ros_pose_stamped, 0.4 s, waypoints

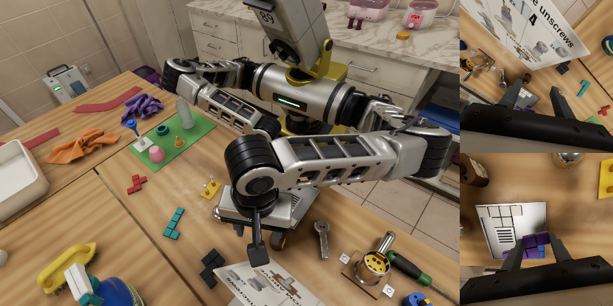R 294 40 77, 0 0 -100, 18 -98 0, 50. L 518 173 266, -1 -1 -100, 43 -90 1, 57. Base. Camera 665 299 714, -45 -50 -74, -63 76 -13
right_pose: {position: {x: 0.2940, y: 0.0404, z: 0.0774}, orientation: {x: 0.996, y: 0.090, z: 0.000, w: 0.000}}
right_gripper: {position: 0.0500}
left_pose: {position: {x: 0.5178, y: 0.1728, z: 0.2661}, orientation: {x: 0.975, y: 0.221, z: -0.003, w: 0.004}}
left_gripper: {position: 0.0572}
base: {forward: 0.0000, left: 0.0000, turn_left: 0.000}

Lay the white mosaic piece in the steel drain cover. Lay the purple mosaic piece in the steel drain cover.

right_pose: {position: {x: 0.2431, y: 0.0952, z: 0.0519}, orientation: {x: 1.000, y: 0.000, z: -0.003, w: -0.002}}
right_gripper: {position: 0.0418}
left_pose: {position: {x: 0.5564, y: 0.1827, z: 0.2925}, orientation: {x: 0.999, y: -0.040, z: -0.002, w: 0.002}}
base: {forward: -0.0001, left: 0.0000, turn_left: 0.000}
